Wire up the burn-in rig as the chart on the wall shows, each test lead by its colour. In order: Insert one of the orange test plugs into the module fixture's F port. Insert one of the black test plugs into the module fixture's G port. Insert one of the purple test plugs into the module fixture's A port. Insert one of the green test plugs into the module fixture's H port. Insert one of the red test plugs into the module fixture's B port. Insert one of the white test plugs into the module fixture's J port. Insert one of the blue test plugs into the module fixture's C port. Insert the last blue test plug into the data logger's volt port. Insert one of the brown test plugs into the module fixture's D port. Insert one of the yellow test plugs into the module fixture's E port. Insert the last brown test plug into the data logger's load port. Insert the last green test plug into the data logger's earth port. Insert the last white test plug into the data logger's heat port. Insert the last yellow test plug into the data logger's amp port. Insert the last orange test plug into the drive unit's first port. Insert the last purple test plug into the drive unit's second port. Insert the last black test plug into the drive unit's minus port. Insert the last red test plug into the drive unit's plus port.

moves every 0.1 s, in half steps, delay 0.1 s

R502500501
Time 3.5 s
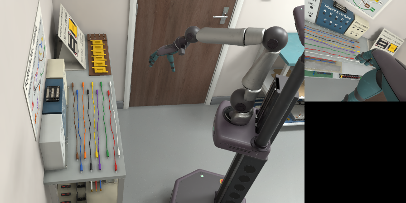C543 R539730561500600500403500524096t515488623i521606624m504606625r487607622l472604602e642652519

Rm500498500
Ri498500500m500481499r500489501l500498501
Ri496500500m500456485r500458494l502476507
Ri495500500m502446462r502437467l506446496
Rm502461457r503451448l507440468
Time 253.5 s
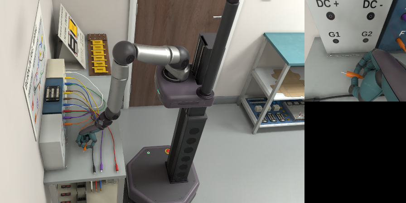C543 R451815490493585448403507524001t517535606i519556608m506545563r490543556l478542551e493684517

R508482484499554494500
R505484484499554494500
R507486483499552494500
R507488483499554494500
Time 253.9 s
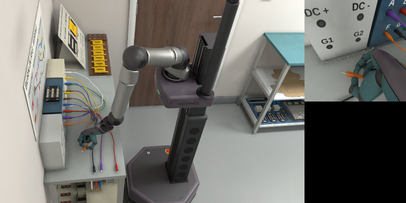C543 R451812488481585451414510551000t517535606i519556608m506545563r490543556l478542551e504682507

R505488482498554496500
R503490478498554496500
R503492478498552496500
R500496478497552493500t502509495i501493496
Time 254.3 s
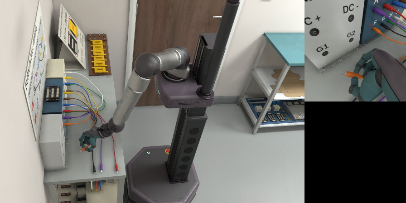C543 R451810485469585457433512573000t517535606i519556608m506545563r490543556l478542551e517682497

R500498478498554492500t501506497i500495498r500501499
R494500480498556492500t501505498i500496499
R490500479498554492500r499500500
R478500479498554492500i501496498r500500501l501500501
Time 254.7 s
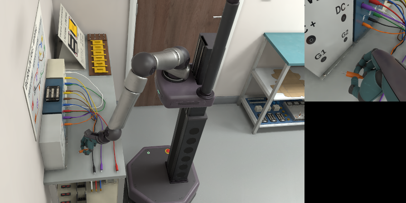C543 R450810481461586466456515589001t517535607i519556608m506545563r490543556l478542551e513683499

R465500477498552492500m500500501
R452500478499544494500
R448500480498534496500
R462498489
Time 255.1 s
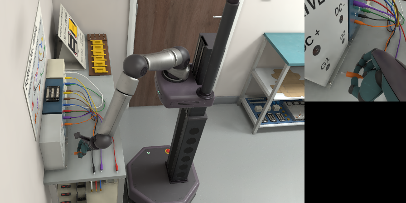C543 R444811478457587477482517597001t517535607i519556608m506545564r490543557l478542551e505689502

R479498496498510499500
hold
hold
hold
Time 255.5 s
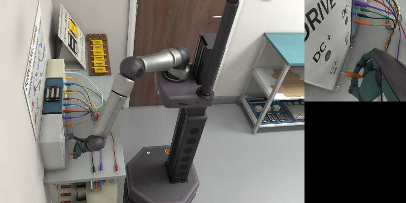C543 R440811477456587479488518598001t517535607i519556608m506545564r490543557l478542551e502693503

hold
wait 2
R497498501500504500500
R493498500501506498500
R491500499501508498500
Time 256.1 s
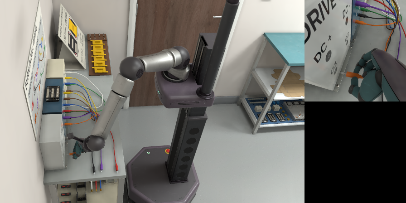C543 R440811477456587479489518598001t517535607i519557609m506545564r490543557l478542551e502693504

R489500498501508498500
R489500498
R491498499500504500500
R491498499
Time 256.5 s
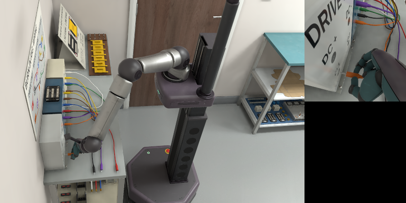C543 R438811476456588481493517598001t517535607i519557609m506545564r490543557l478542551e500695504

R491498499
R493498500
R494498501
hold
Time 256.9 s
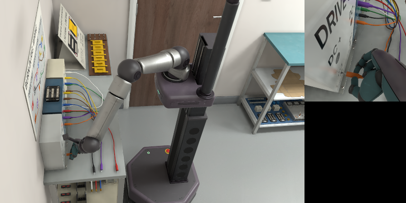C543 R436811476456588482494517598001t517535607i519557609m506545564r490543557l478542551e499696504

hold
hold
R499498502t501506497i501494496r500499500
R497498501t501509496i501491495
R494498501t502512493i502488493
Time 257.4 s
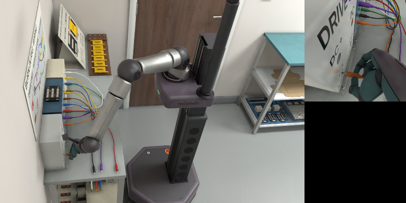C543 R436811476455588482494517598001t517535606i519556608m506545564r490543557l478542551e499697504

R493498500t503515492i503487492r500500499
R492498502t503516491i503485491m500500499
R490496501t503518489i503483489
R488496500t504520488i504482488
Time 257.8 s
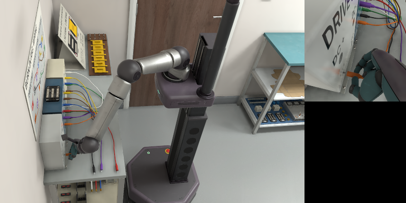C543 R435811475456588482494517598000t516536606i519556608m506545564r490543556l478542551e499697504

R487496498t504521487i504481487l500500499
R487496498
R486496500
R484496499
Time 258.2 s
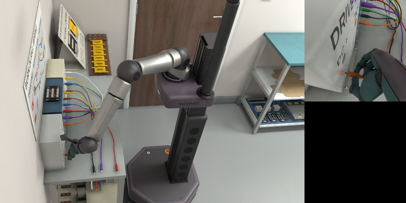C543 R434811475456588482494517598000t516536606i519556608m507545563r490542556l478542551e499698504

R481496500
R479494498
R479494498
R482496498
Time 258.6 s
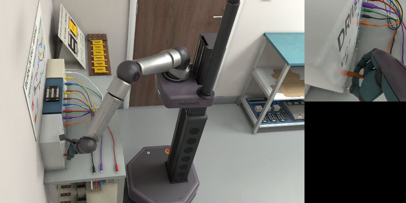C543 R433811475456588482494517598000t515536606i518556608m507545563r490542556l478542551e498699505

hold
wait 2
R492496502t505519488
R496498502t504514492i503486491m500499502r500500502l500499501
R499498504t503502498i501499497m500499506r500498506l501499503e506498494
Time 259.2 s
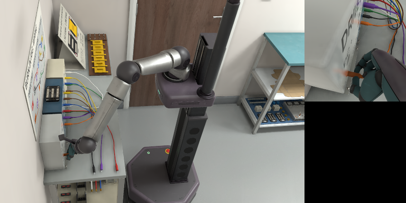C543 R433811475456588482494517598000t515536606i518557608m507545563r490542556l478542551e498699505

R502498504t502494502i499507500m500497509l501498507
R502498504t502492502i498509500m500499508r500499507l500499505
R508498505t502491503i498509501m500501506
R516498505t501496499i500503500m500501502r500500502l500500502
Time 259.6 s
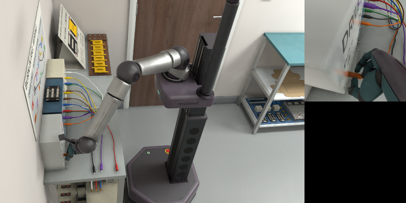C543 R432811475455588482494517598003t517533607i518560607m507542570r490540562l479540556e498699504

R520498506t500500498m500501501r500500502
hold
Rt500501500i500499500l500500501
hold
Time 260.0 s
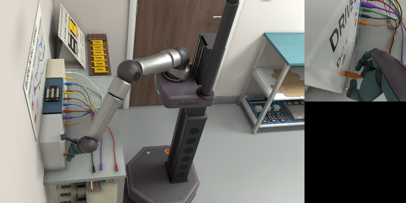C543 R434811475455588482494517598012t518528606i518566608m507544574r490540566l478540558e499697504

hold
R503498502
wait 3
R514484507499490502500
R527470510501480503500
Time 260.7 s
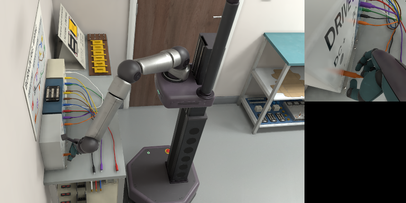C543 R435811475455588482494517598011t518529607i518565608m507544574r490540566l478540559e499697504

R540460512501466503500
R548460510501458506500
R552470508501452506500
R554478505503448507500
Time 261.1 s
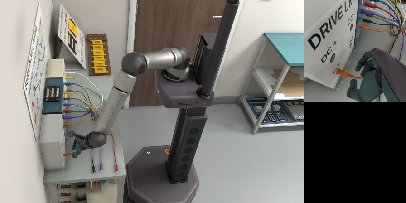C543 R441806476457587474476516596011t518529607i518565608m507544574r490540566l478540559e503688504

R553486503503448507500e557456482
R552492501504446505500e560466477
R549498499504446505500
R548500496503446507500
